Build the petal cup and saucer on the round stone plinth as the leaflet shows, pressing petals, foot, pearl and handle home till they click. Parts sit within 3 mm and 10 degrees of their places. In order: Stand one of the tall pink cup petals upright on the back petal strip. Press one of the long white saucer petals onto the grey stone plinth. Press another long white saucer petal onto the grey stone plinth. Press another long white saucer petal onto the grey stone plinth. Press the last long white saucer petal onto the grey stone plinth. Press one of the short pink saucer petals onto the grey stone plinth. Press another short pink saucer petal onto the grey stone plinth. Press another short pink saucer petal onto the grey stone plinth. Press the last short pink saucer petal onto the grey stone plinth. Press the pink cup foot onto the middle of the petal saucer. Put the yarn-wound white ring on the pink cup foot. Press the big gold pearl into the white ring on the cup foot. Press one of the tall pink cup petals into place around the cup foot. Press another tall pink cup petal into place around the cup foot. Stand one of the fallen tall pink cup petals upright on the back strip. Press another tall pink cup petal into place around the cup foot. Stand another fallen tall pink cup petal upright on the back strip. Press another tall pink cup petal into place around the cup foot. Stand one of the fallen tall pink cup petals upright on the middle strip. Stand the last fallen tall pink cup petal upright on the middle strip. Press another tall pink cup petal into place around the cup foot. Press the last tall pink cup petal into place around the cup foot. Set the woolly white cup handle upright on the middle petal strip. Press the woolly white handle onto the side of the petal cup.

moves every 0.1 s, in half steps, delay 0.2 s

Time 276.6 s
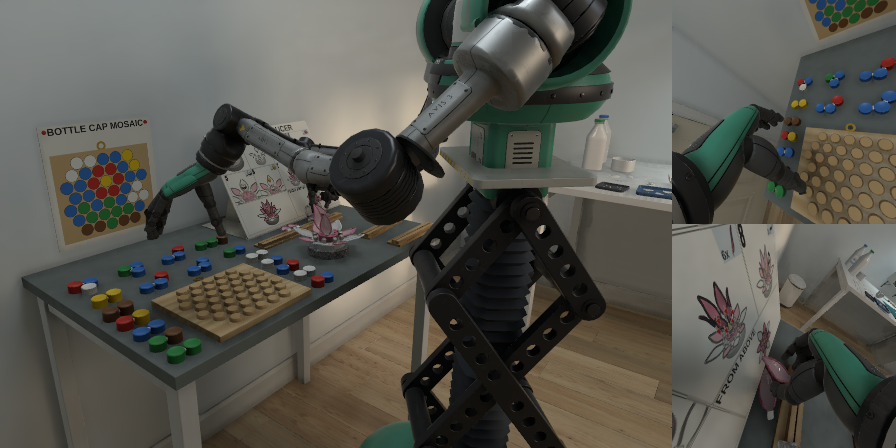C518 R489608615494599508569499573024t515520624i515574625m507543574r490540566l478540559e547551547 L433575467501600500600499500096t515512623i521394624m504394625r487393622l472396602e513533403

Rt500505500i500496500
hold
hold
Rt500504500i500496500
Rt500503500
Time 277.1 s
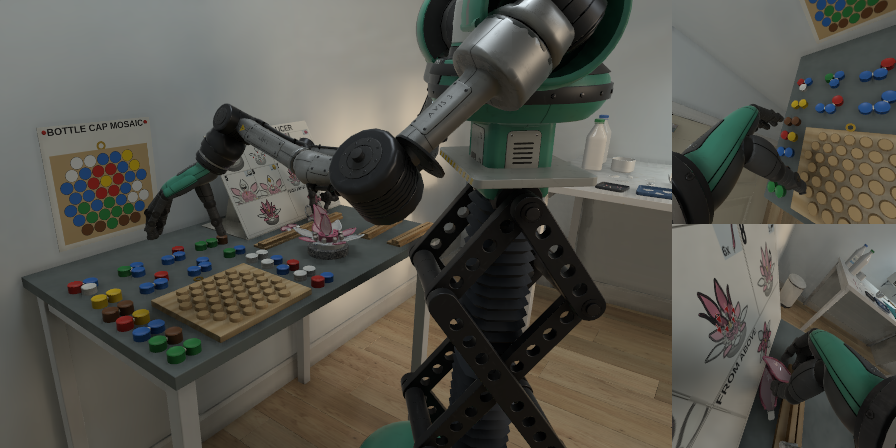C518 R489608615493599508569499573018t515524624i516571625m507543574r490540566l478540559e547551547 L433575467501600500600499500096t515512623i521394624m504394625r487393622l472396602e513533403

Rt500503500i500496500
Rt500504500i500496500
Ri500496500
Rt500504500i500496500
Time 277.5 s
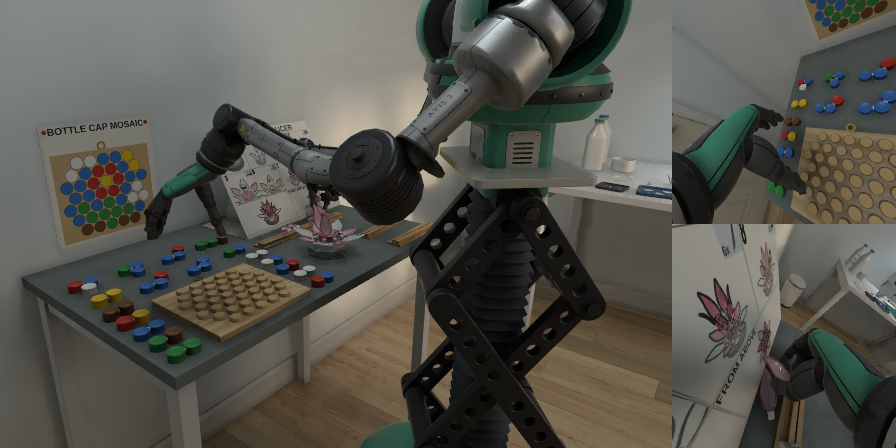C518 R489608615493599508569499573012t515528624i516567625m507543574r490540566l478540559e547551547 L433575467501600500600499500096t515512623i521394624m504394625r487393622l472396602e513533403

Rt500502499i500498499
Rm500500498r500500498l501500499
Rt500504499i500496499m500500497l501500498
Rr500500497
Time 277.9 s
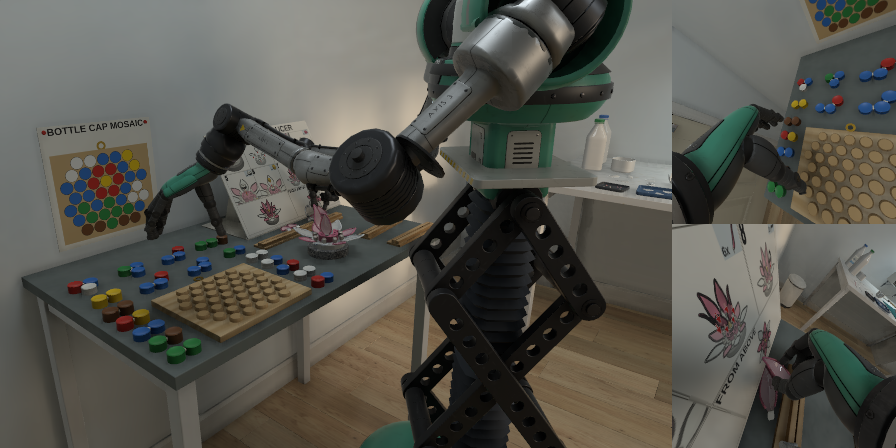C518 R489608615493599508569499573010t515529624i516565625m507543574r490540566l479540559e547551547 L433575467501600500600499500096t515512623i521394624m504394625r487393622l472396602e513533403

Rm500500498r500501498l500500498
hold
Rt500501500i500499500
Rt500499500i500501500m500500501r500499501l500500501
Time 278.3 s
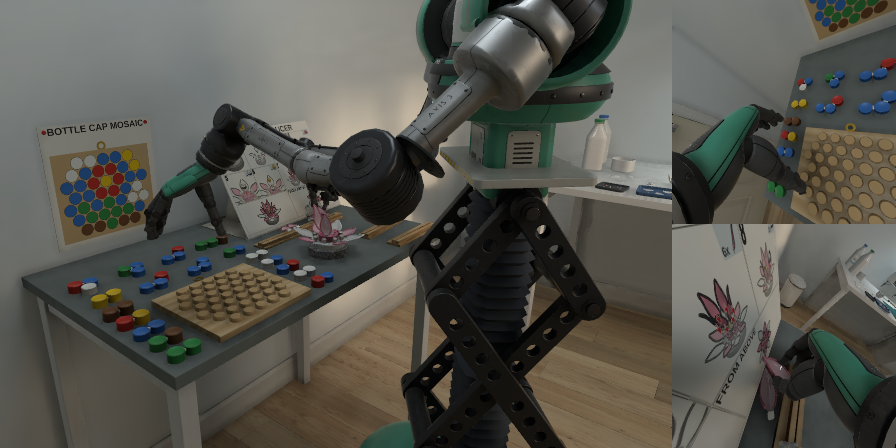C518 R489608615493599508569499573009t515530624i515564625m507543571r490540563l479540557e547551547 L433575467501600500600499500096t515512623i521394624m504394625r487393622l472396602e513533403

Ri500502500r500499501
Rt500498500i500503500
Rt500497500i500503500
Ri500503500
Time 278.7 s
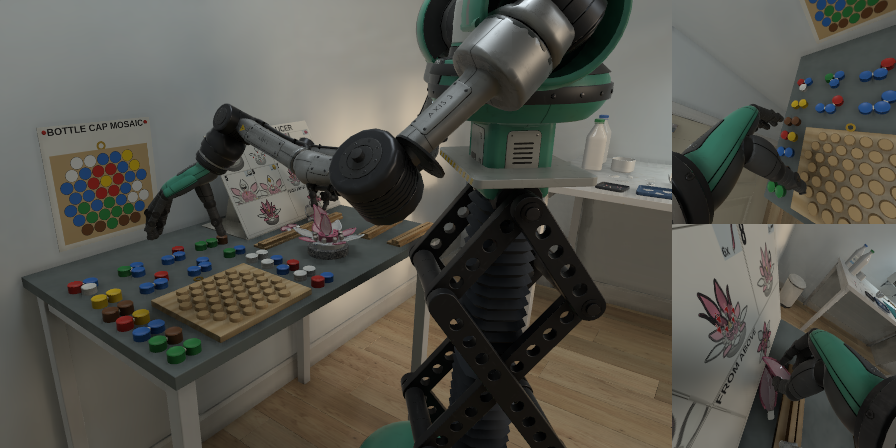C518 R489608615493599508569499573011t515528624i515565625m507543571r490540563l478540557e547551547 L433575467501600500600499500096t515512623i521394624m504394625r487393622l472396602e513533403

Rt500498500
Rt500498500m500500501r500500501l500500501
R500500500m500500502r500500502
R498504501i499501500l500500501
Rl501500501
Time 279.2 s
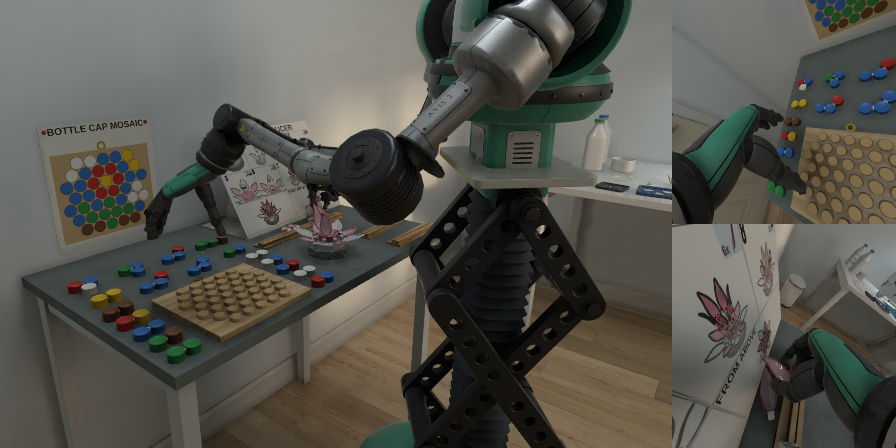C518 R489609615494599508569499573016t515525624i515568625m507543572r490540564l478540558e547551547 L433575467501600500600499500096t515512623i521394624m504394625r487393622l472396602e513533403

R498502501m499500501
Rr500500501
Rt500505500i500496500
R500500500
Ri500496500
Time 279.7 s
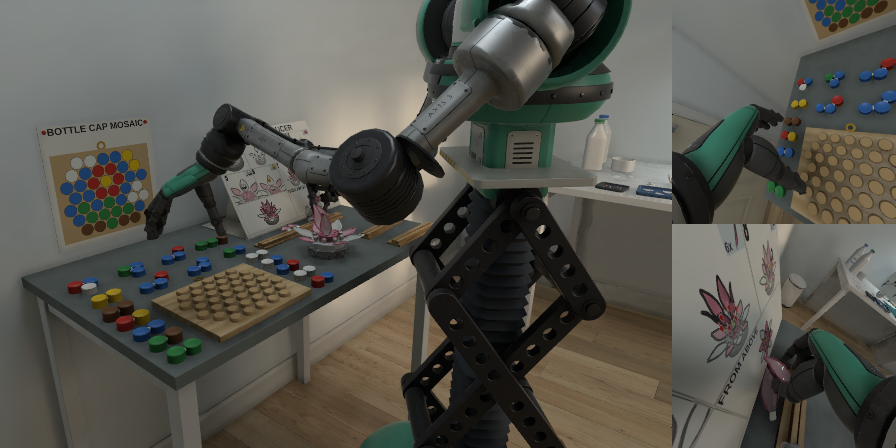C518 R489609616494599508569499573016t515525624i515569625m506543574r490540566l479540559e546551547 L433575467501600500600499500096t515512623i521394624m504394625r487393622l472396602e513533403

Rt501500500i500499500
Rt501502499i501497499m500500499r500501499l500500499
Rm500500498r500501498
Rt500504499m500500497r500500497l500500498
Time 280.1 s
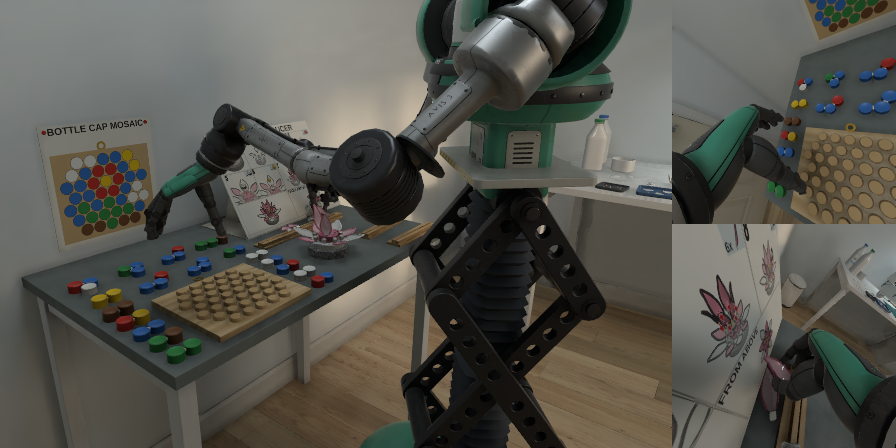C518 R489609616494599508569499573012t515528624i515567625m506543573r490540566l479540559e546551547 L433575467501600500600499500096t515512623i521394624m504394625r487393622l472396602e513533403

Ri500497500r500500497l500500498
hold
Rt500503500m500500499
hold
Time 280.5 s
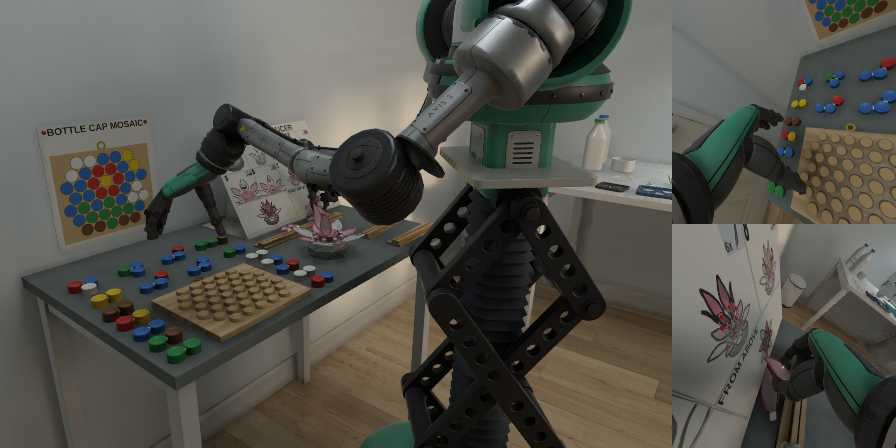C518 R489609615493599508569499573012t515528624i515567626m506543571r490540563l479540557e546551547 L433575467501600500600499500096t515512623i521394624m504394625r487393622l472396602e513533403

R500498500
R500492500
R500488500
R500484500
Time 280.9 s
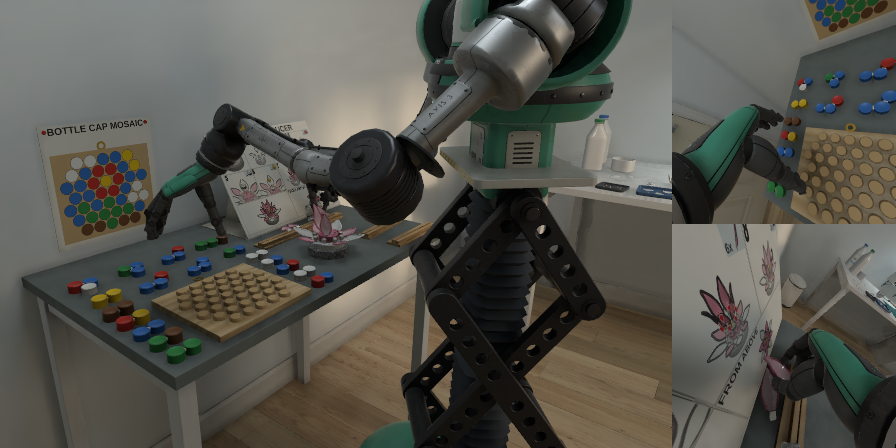C518 R488609616493599508569499573012t515528624i515567626m506543570r490540562l479540556e546551547 L433575467501600500600499500096t515512623i521394624m504394625r487393622l472396602e513533403

R502486499
R500490500
R500496500
R501496502
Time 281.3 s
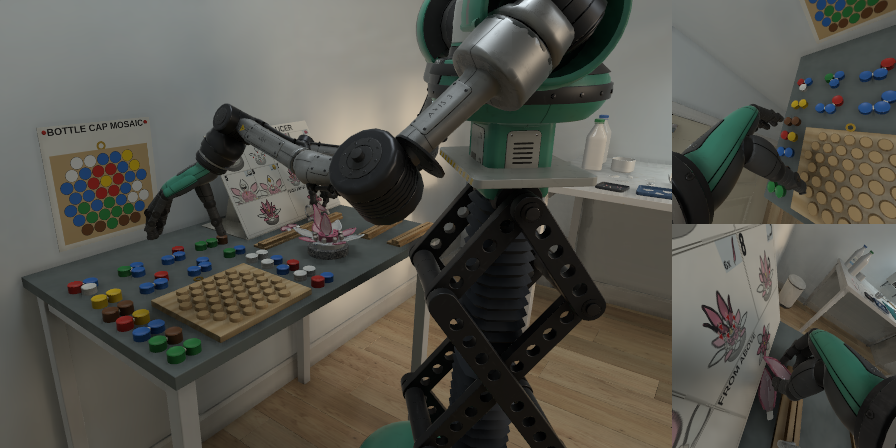C518 R489606615493599508569499573012t515528624i515567626m506543570r490540562l479540556e547551547 L433575467501600500600499500096t515512623i521394624m504394625r487393622l472396602e513533403

hold
hold
hold
R500506500
R500512500
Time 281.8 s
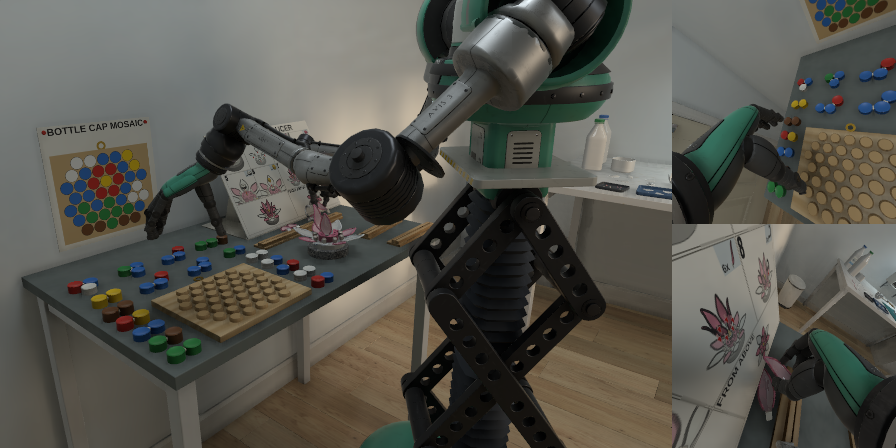C518 R489606616493599508569499573012t515528624i515567626m506543570r490540562l479540556e547551547 L433575467501600500600499500096t515512623i521394624m504394625r487393622l472396602e513533403

R499514498
R499512498
R500510500
Rt501502500i500498500
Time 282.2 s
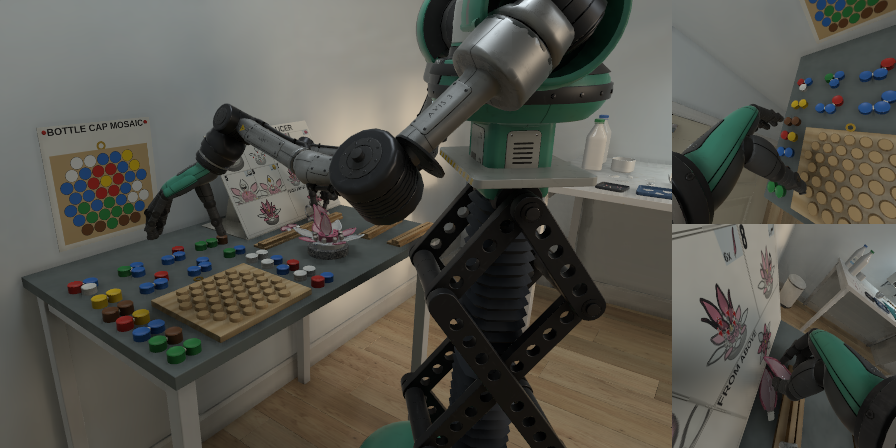C518 R489608615494599508569499573012t515528624i515567626m506543570r490540562l479540556e546551547 L433575467501600500600499500096t515512623i521394624m504394625r487393622l472396602e513533403

Rt500501500i500499500
R500500500t500499500i500501500
Rt500499500i500501500
Rt500498500i500502500
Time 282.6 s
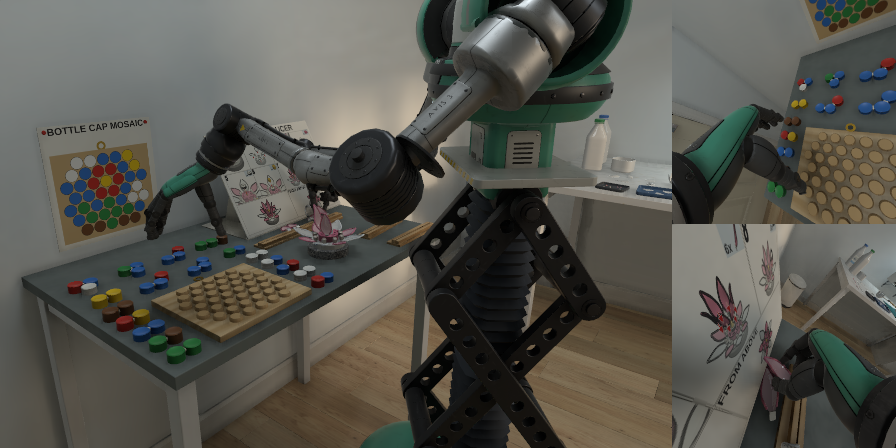C518 R489609616493599508569499573013t515528625i515567626m506543570r490540562l479540556e546551547 L433575467501600500600499500096t515512623i521394624m504394625r487393622l472396602e513533403

Rt500497500i500503500
Rt500495500i500505500m500500501r500500501
Ri500503500m500500502r500500502l500500502
hold
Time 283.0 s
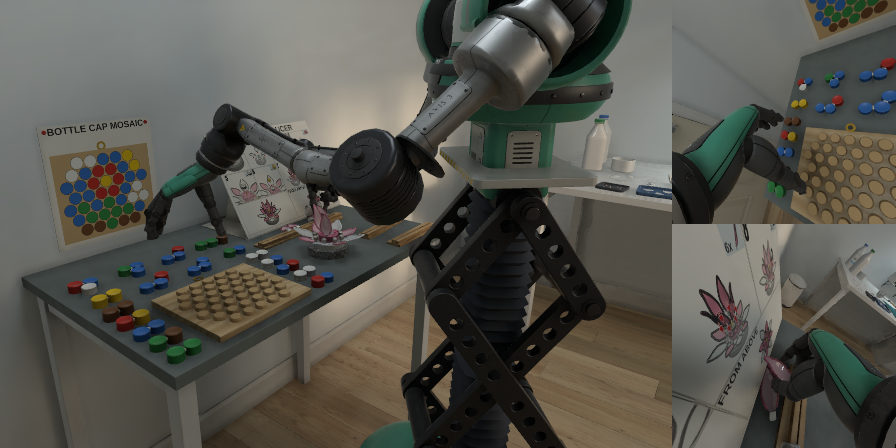C518 R489609616494599508569499573017t515524625i515570626m506543570r490540563l479540556e546551547 L433575467501600500600499500096t515512623i521394624m504394625r487393622l472396602e513533403

Rm500500502r500500502
Rm500500502r500500502l500500501
R500502500
R498504501
Rm500501501l500499501
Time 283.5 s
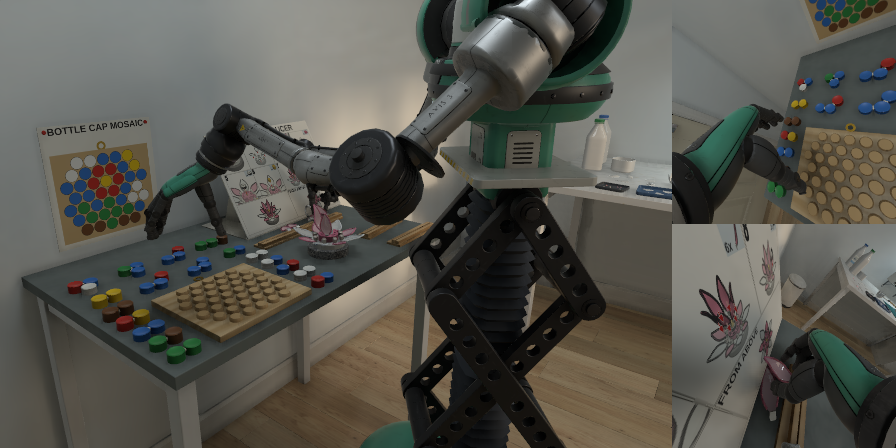C518 R489610616494599508569499573021t515522625i516572626m506543573r490540566l478540559e546551547 L433575467501600500600499500096t515512623i521394624m504394625r487393622l472396602e513533403

hold
hold
Rt500506500i499494500
hold
Rt500506500i500493500
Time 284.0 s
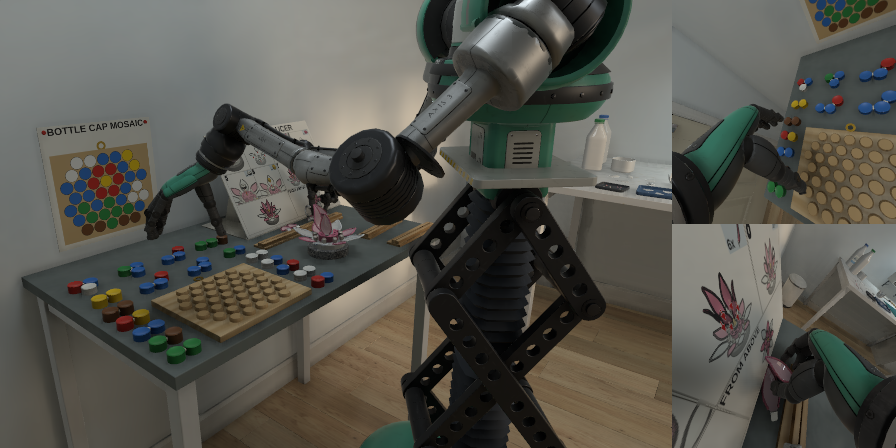C518 R488610616493599508569499573021t515522625i516572626m506544574r490540566l478539560e546551547 L433575467501600500600499500096t515512623i521394624m504394625r487393622l472396602e513533403

Rt500505500i501492500
Rt500501499i500496499
Rt500503499i500496499m500500499r500500499l501501499
Rm500500498r500500498l501501498
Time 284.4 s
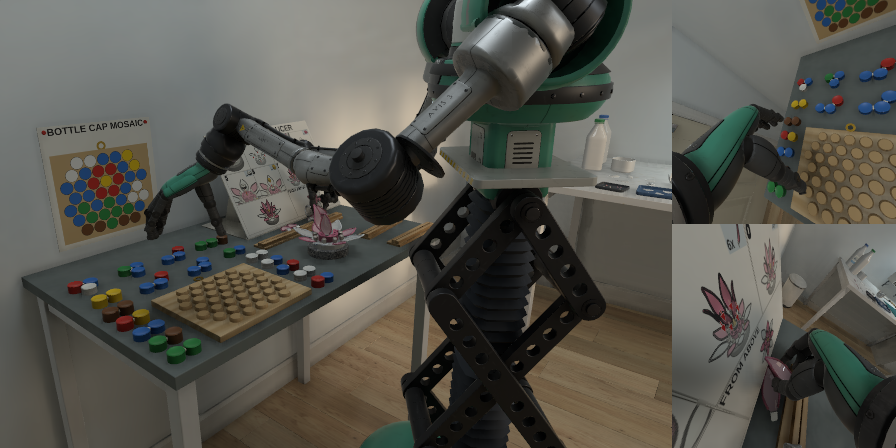C518 R488610616493599508569499573013t515527625i515566627m506544574r490540566l478539560e546551547 L433575467501600500600499500096t515512623i521394624m504394625r487393622l472396602e513533403

Rm500500497
Rr500500498l500500498
hold
hold
Rt500502500i500499500
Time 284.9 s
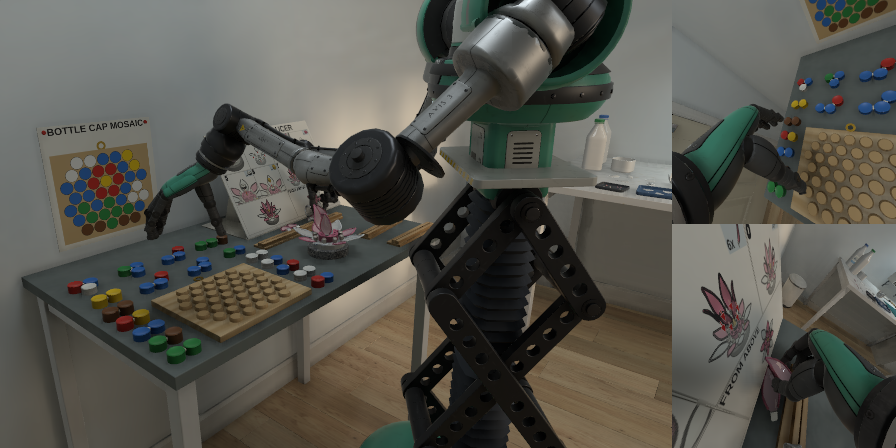C518 R488610616493599508569499573013t515527625i515565626m506544571r490540563l479539557e546551547 L433575467501600500600499500096t515512623i521394624m504394625r487393622l472396602e513533403

Rt500499500i500499500r500500501l500500501
Ri500501500
Rt500498500i500502500
Rt500498500i500503500
Rt500497500i500503500
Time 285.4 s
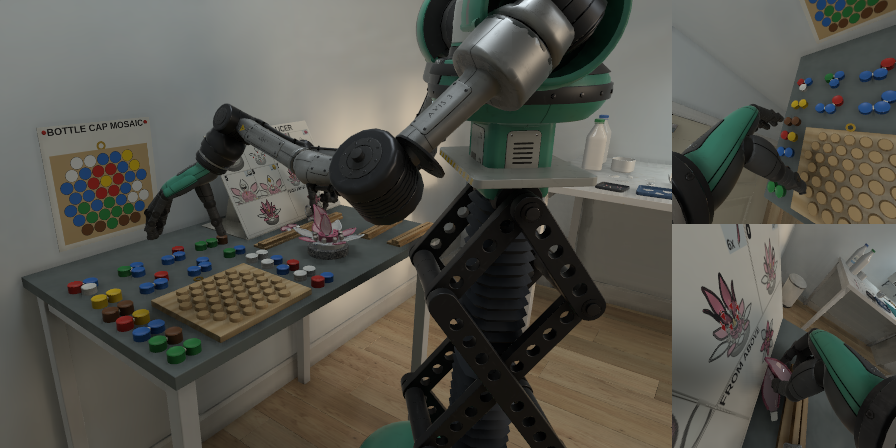C518 R488610616493599508569499573015t515525625i515566626m506544571r490540564l479539558e546551547 L433575467501600500600499500096t515512623i521394624m504394625r487393622l472396602e513533403

Rt500499500i500504500m500500501
Ri500502500m500500502r500500501l500500501
hold
Rm500500502r500500501
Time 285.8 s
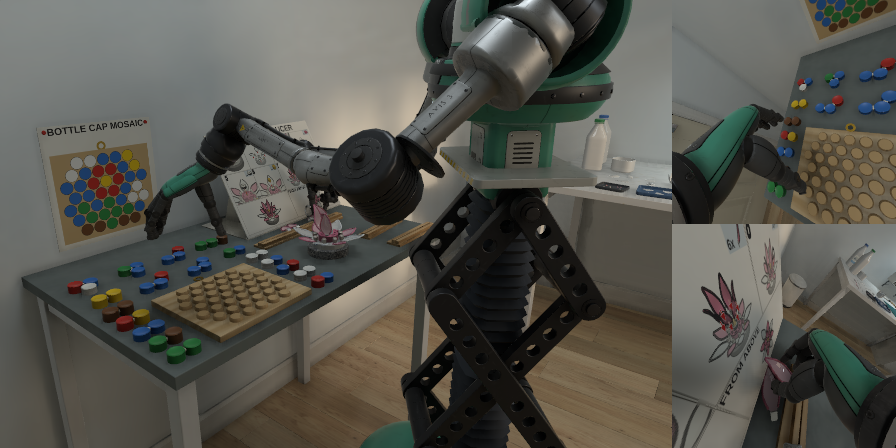C518 R488610616493599508569499573019t515523625i515569626m506544572r490540564l479539558e546551547 L433575467501600500600499500096t515512623i521394624m504394625r487393622l472396602e513533403

hold
R502498499l501500501
Rt500506500i500492500r500500501
hold
R500498500t500506500i500492499
Rt500503499
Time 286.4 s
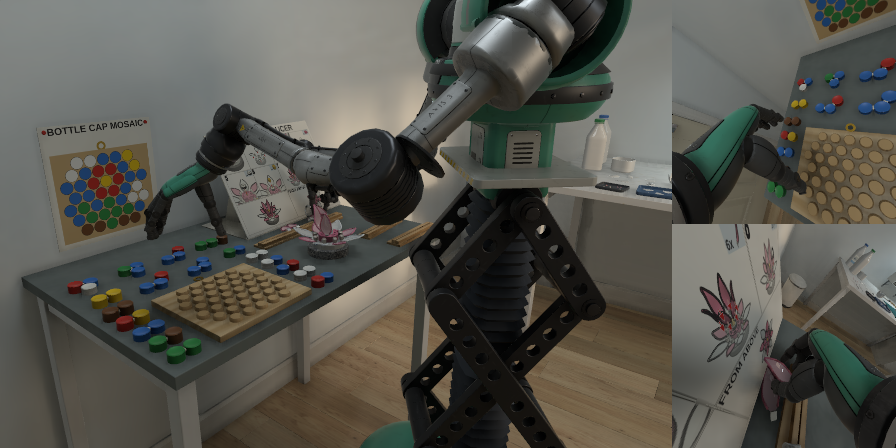C518 R489610616493599508569499573013t515526625i515566627m506544574r491540566l479539560e546551547 L433575467501600500600499500096t515512623i521394624m504394625r487393622l472396602e513533403

Ri501494498m500500499r500500498l500500499
Rt501504499m500500498l500500498
Rm500500497r500500497
Ri500497499l500500498
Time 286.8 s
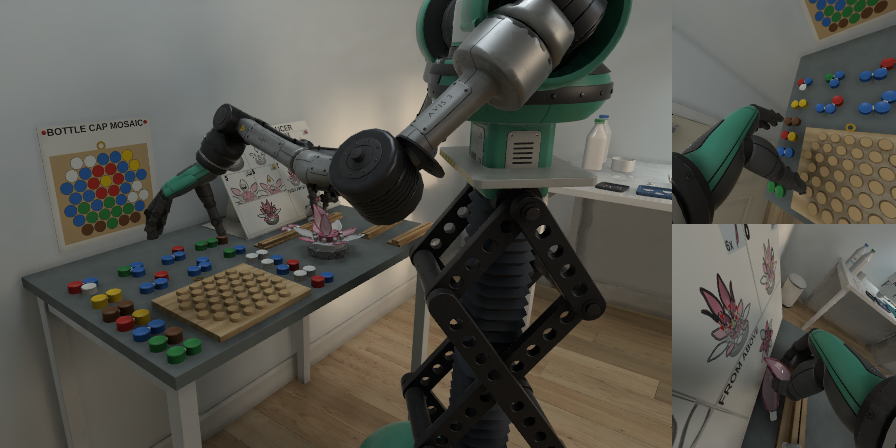C518 R489610616494599508569499573013t515526625i515563626m506544573r491540565l479539559e546551547 L433575467501600500600499500096t515512623i521394624m504394625r487393622l472396602e513533403

hold
hold
Rt500502500i500498500
Rt500499500i500499500l500500501
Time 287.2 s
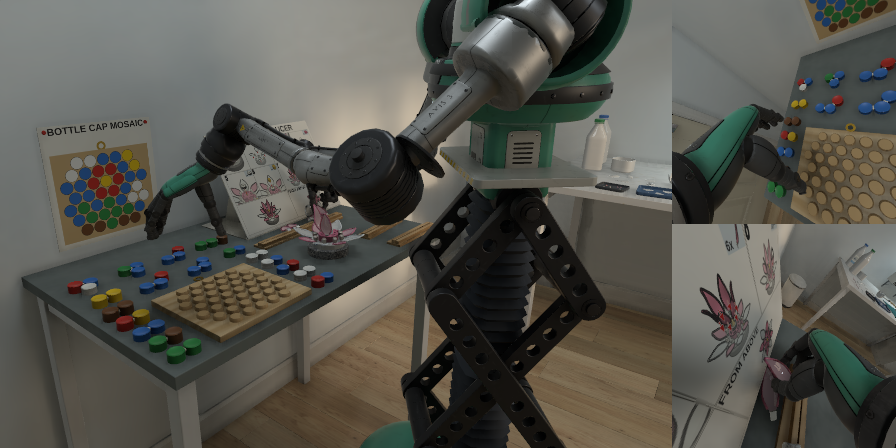C518 R489610616493599508569499573013t515526625i515564625m506544571r491540563l479539557e546551547 L433575467501600500600499500096t515512623i521394624m504394625r487393622l472396602e513533403

Ri500501500
Rt500498500i500501500
Rt500498500i500503500
Rt500497500i500503500
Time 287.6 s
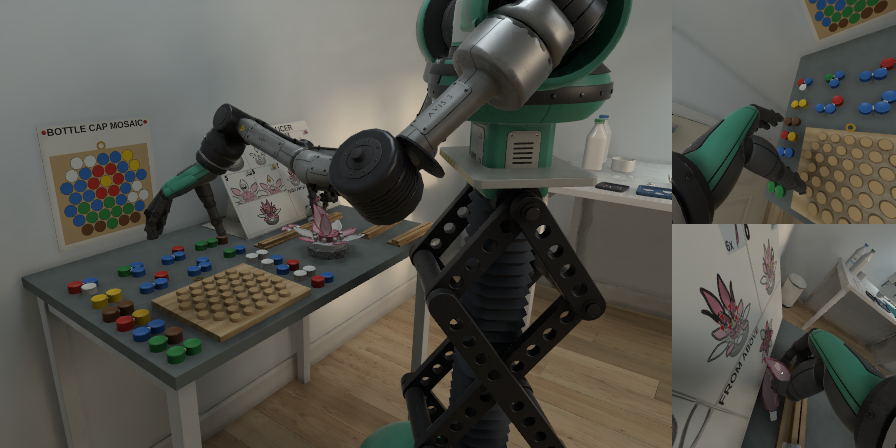C518 R489610616493599508569499573015t515524625i515564626m506544571r491540563l479539558e546551547 L433575467501600500600499500096t515512623i521394624m504394625r487393622l472396602e513533403

Ri500505500m500500501r500500501
Rt500501500m500500502r500500502l500500501
Ri500502500
Rm500500502l500500501
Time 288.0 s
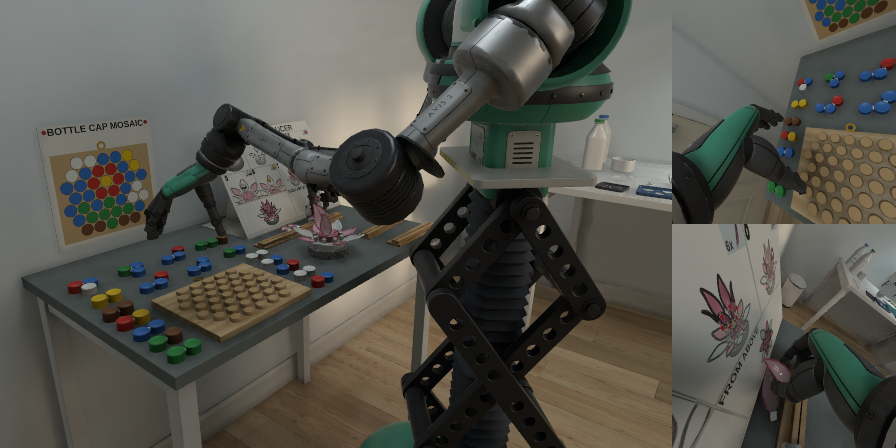C518 R489610616493599508569499573020t515522625i515569626m506544572r491540564l479539558e546551547 L433575467501600500600499500096t515512623i521394624m504394625r487393622l472396602e513533403

Rr499500501
R502496499
Rt500508500i500494500l500500501
Rr500500501
Rt500507499i500494499
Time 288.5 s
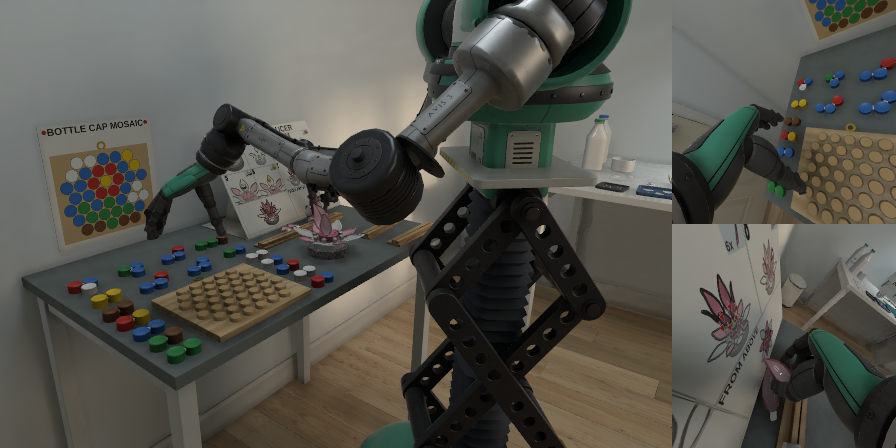C518 R489609615493599508569499573018t515524625i515569626m506544574r490540565l478539559e546551547 L433575467501600500600499500096t515512623i521394624m504394625r487393622l472396602e513533403

hold
Rm500500499r500501498l501500498
Rm500500498
hold
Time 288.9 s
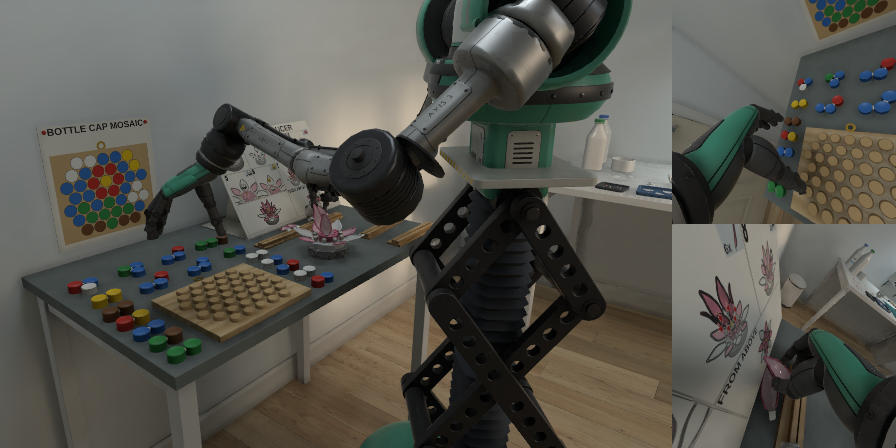C518 R489609615493599508569499573012t515528625i515566626m507544573r490541564l479540558e546551547 L433575467501600500600499500096t515512623i521394624m504394625r487393622l472396602e513533403

Rm500500498r500500498l500500499
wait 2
Rt500502500i500498500
Rt501500500i500499500m500500501r500500501
Rt500499500i500501500
Rt500498500i500502500
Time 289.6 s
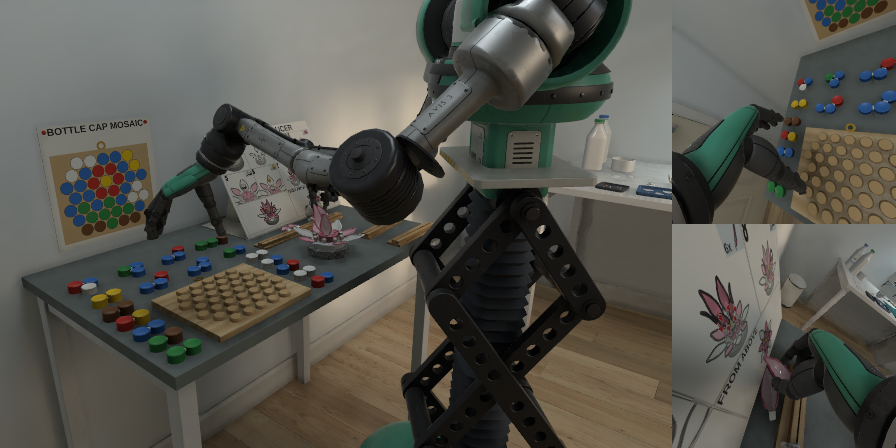C518 R489609615493599508569499573013t515528625i515566626m507544571r490540563l479540557e546551547 L433575467501600500600499500096t515512623i521394624m504394625r487393622l472396602e513533403

Rt500498500i500503500
Rt500497500i500503500
Rt500497500r500500501l500500501
Rm500500501
Rr500500502l500500501
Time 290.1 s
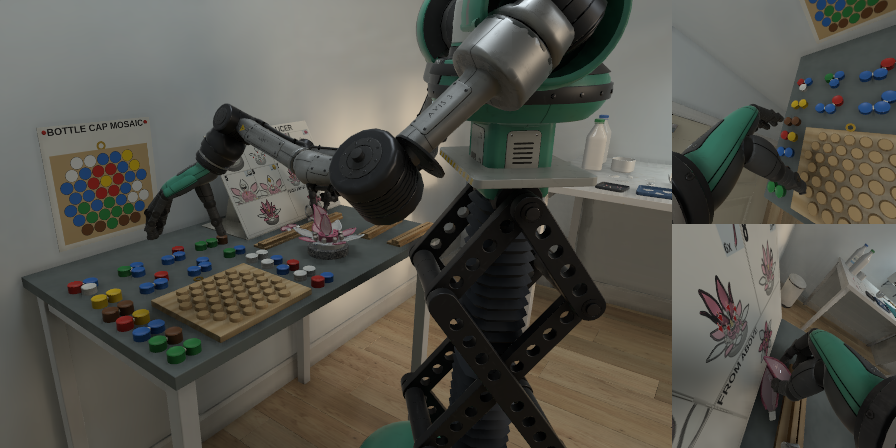C518 R489609615494599508569499573017t515525625i515569626m507544572r490540564l479540558e546551547 L433575467501600500600499500096t515512623i521394624m504394625r487393622l472396602e513533403

Rt500500499m500500501l500500501
Rm500499501
hold
R500500500502500499500
R500500500503502497500
R498500501503502497500
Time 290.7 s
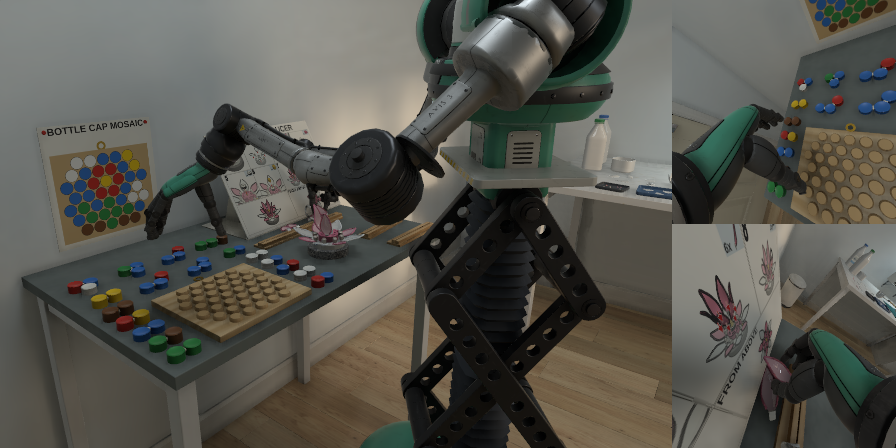C518 R489609615494599508569498573018t515524624i515570626m507543574r490540566l478539559e546551547 L433575467501600500600499500096t515512623i521394624m504394625r487393622l472396602e513533403

R498500501502502499500
hold
hold
Rt500502500i500496499
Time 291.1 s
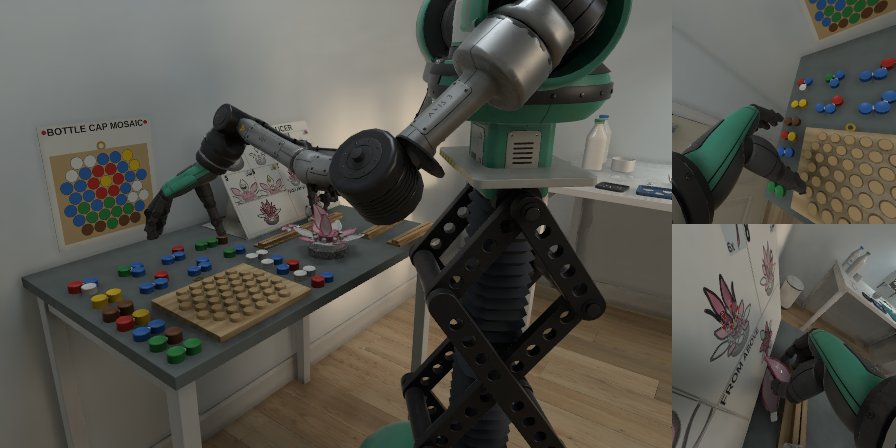C518 R489609616495599510569496572018t515524624i515570626m507543574r490540566l478539559e545551547 L433575467501600500600499500096t515512623i521394624m504394625r487393622l472396602e513533403

Rt500504500i500493499
Ri500494500
Rt500504500
Rt500501500i500499500
Rm500500499r500500499l501500499
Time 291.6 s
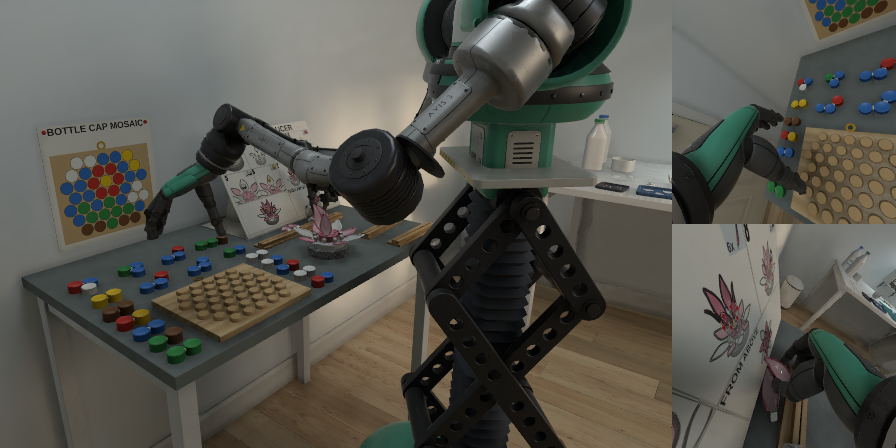C518 R489609616495599510569496572013t515526624i515566626m507543574r490540566l478539559e545551547 L433575467501600500600499500096t515512623i521394624m504394625r487393622l472396602e513533403

Rm500500498r500500498
Rt500503499i500496499
Rl500500499
Rt500502500i500498500
Rt500501500i500499500
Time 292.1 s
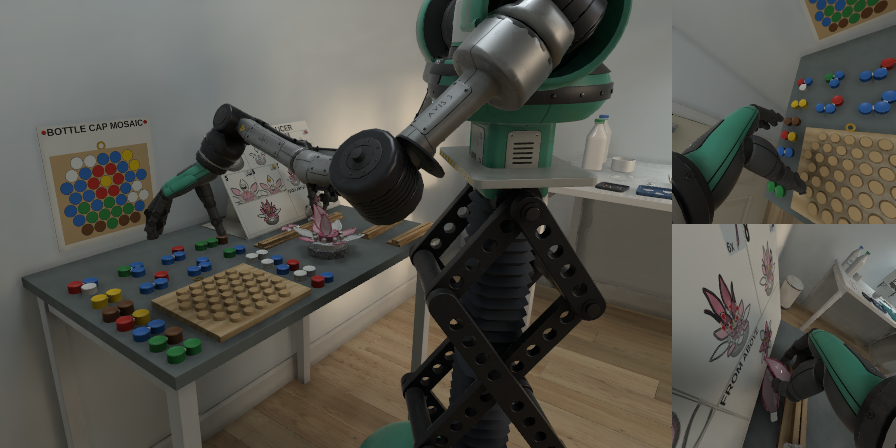C518 R489609616495599510569496572013t515526624i515565625m507543572r490540564l479540558e545551547 L433575467501600500600499500096t515512623i521394624m504394625r487393622l472396602e513533403

Rt500499500i500501500m500500501r500500501l500500501
Rt500498500i500502500
Rt500497500i500503500
Rt500497500i500503500
Rt500499500i500503500
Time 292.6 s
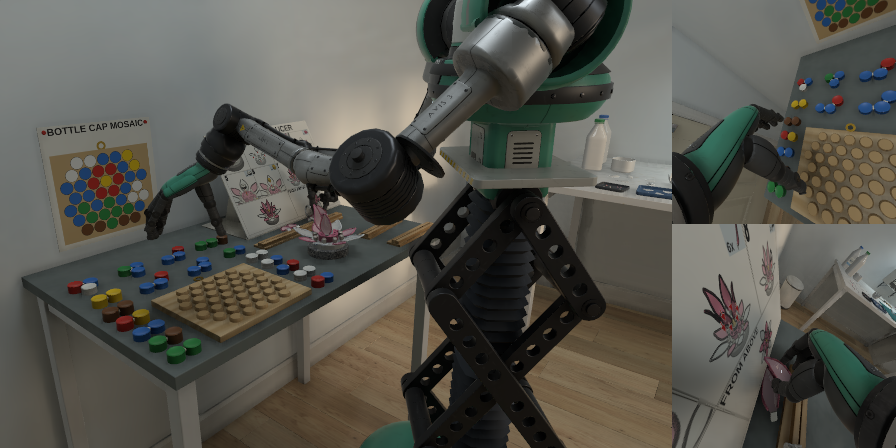C518 R489609616495599510569496572015t515525624i515567626m507543573r490540565l478540559e545551547 L433575467501600500600499500096t515512623i521394624m504394625r487393622l472396602e513533403

Rm500500501
Rr500500501l500500501
Rm499500501
R500500500
hold
Rt500503500i500496500
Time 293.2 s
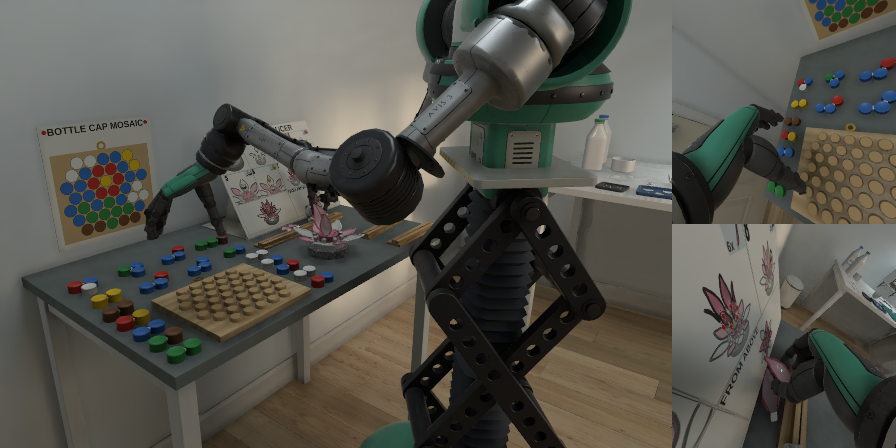C518 R489609616495599510569496572018t515524624i515570626m506543574r490540566l478539560e545551547 L433575467501600500600499500096t515512623i521394624m504394625r487393622l472396602e513533403

R500500500t500505500i500494500
Ri500494500
Rt500504500i500493500
Rt500501500i500496499
Rm500500499r500500499l501500499
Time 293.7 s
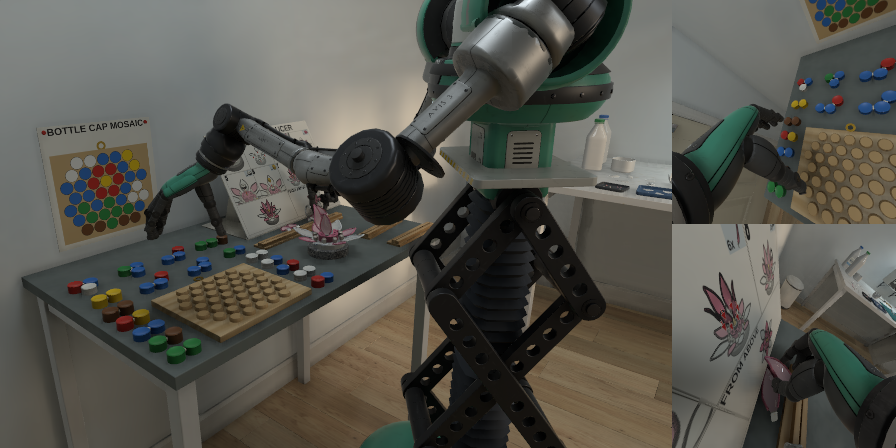C518 R489610616495599510569496572013t515527624i515566626m506543574r490540566l478540560e545551547 L433575467501600500600499500096t515512623i521394624m504394625r487393622l472396602e513533403

Rm500500498r500500498l501500498
Ri500498499
hold
hold
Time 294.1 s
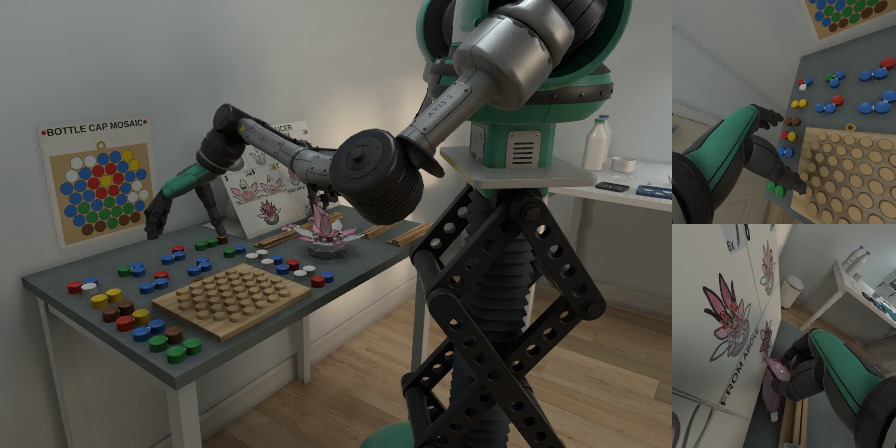C518 R489610616495599510569496572013t515526625i515565626m506543573r490540564l479540558e545551547 L433575467501600500600499500096t515512623i521394624m504394625r487393622l472396602e513533403

R500496500
R500494500
R498490501
R498486501
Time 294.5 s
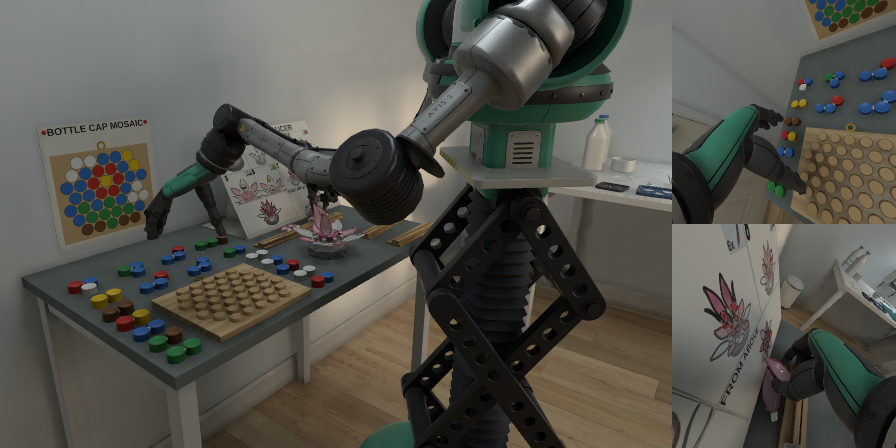C518 R488609616495599510569496572013t515526625i515565625m506543572r490540564l479540558e545551547 L433575467501600500600499500096t515512623i521394624m504394625r487393622l472396602e513533403

R498484501
R500484500
R500490500
R500494500
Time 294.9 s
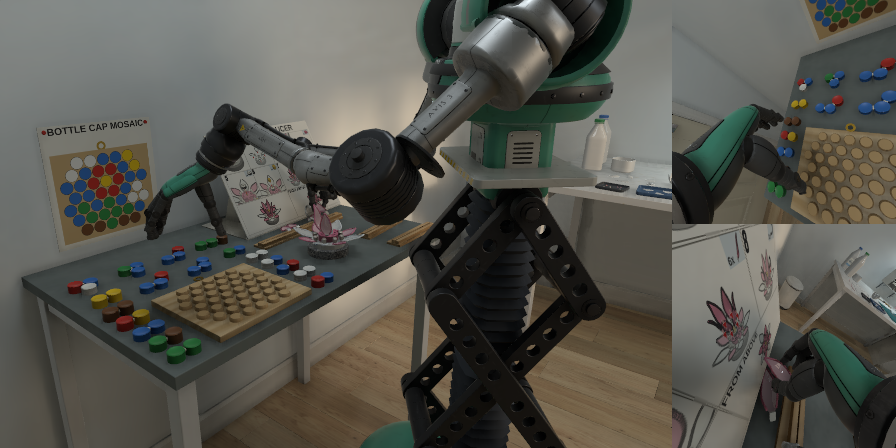C518 R488607616495599510570496572013t515526625i515565625m506543572r490540564l479540558e545551547 L433575467501600500600499500096t515512623i521394624m504394625r487393622l472396602e513533403

hold
hold
hold
R500492500
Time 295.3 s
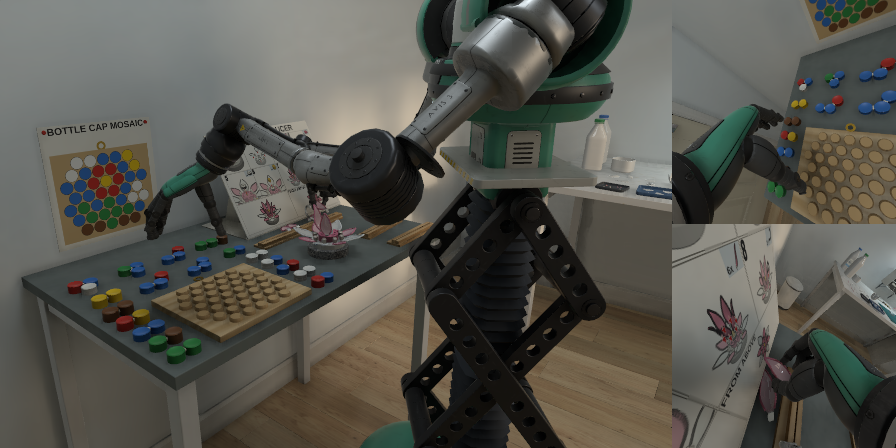C518 R488606616495599510569496572013t515526625i515565625m506543572r490540564l479540558e545551547 L433575467501600500600499500096t515512623i521394624m504394625r487393622l472396602e513533403

R502484496
R504478489501500502500
R507476484504498505500
R507478484512496511500e543512486
R510484484521494522500e565514488
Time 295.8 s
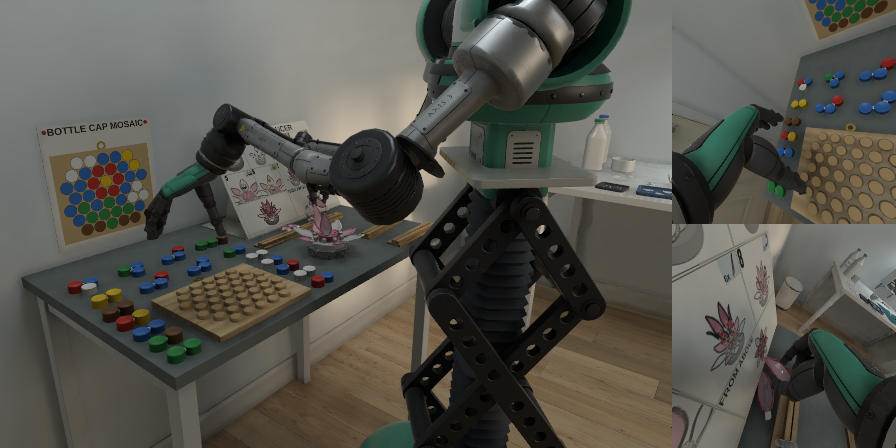C518 R489602615494599510569497572013t515526625i515565625m506543572r490540564l479540558e548552546 L433575467501600500600499500096t515512623i521394624m504394625r487393622l472396602e513533403

R510490481527492532500e591512495
R511492478532488539500e607506500
R512490477536486543500e614496507
R514492476537486548500e612488504
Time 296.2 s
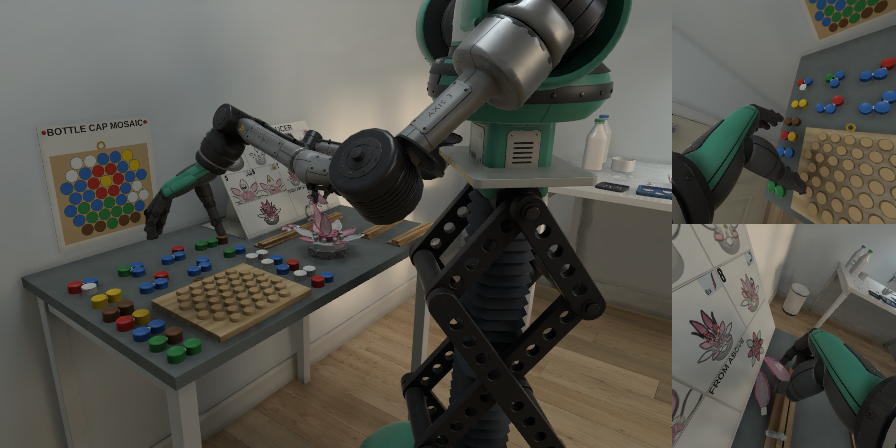C518 R490599612474592528566496575013t515526625i515565625m506543572r490540564l479540558e564554545 L433575467501600500600499500096t515512623i521394624m504394625r487393622l472396602e513533403

R514494476534486547500e596486491
R511496478530488545500e574486483
R511498478523490538500e558486491
R510502481517492527500e542488497
